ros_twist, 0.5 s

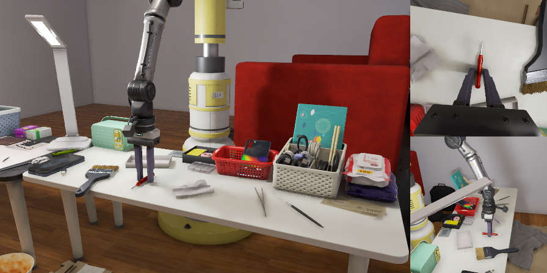R 325 -319 13, 0 0 -100, -68 -74 0, 22. Camera 1229 -490 372, -90 35 -26, 36 93 0

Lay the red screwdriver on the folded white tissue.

twist: {linear: {x: 0.000, y: 0.000, z: 0.000}, angular: {x: 0.00, y: 0.00, z: 0.00}}
gripper: {position: 0.009}
